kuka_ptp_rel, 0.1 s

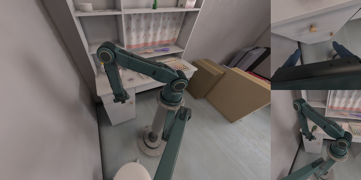R joints -21 63 128 29 -21 74, 378 8 112, 36 -35 -87, -70 -71 0, 110. Camera 53 426 774, 28 -64 -72, -91 -41 0

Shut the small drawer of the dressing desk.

END
